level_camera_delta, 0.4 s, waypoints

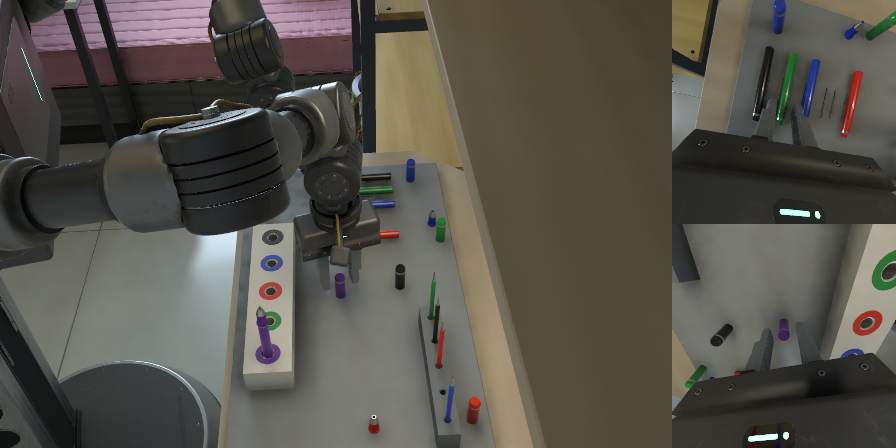R -28 789 703, 0 100 0, -96 0 -28, 32. L -23 798 929, 49 87 2, 4 0 -100, 22. Base. Camera 1742, -3 70 72, 100 4 0

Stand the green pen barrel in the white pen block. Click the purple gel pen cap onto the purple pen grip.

R500510500500500500468 L500516500500500500481 B500500500
